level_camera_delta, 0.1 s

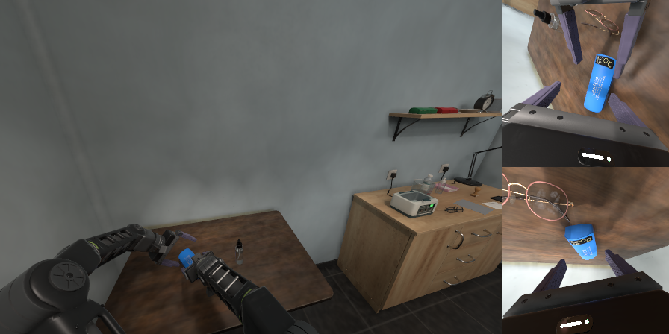R -247 659 542, -47 62 63, -72 14 -68, 88. L -301 636 581, 44 77 47, -54 64 -55, 110. Camera 740, 0 35 94, 100 0 0

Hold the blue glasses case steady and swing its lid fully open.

R499503501502500500500 L499500500500500499500
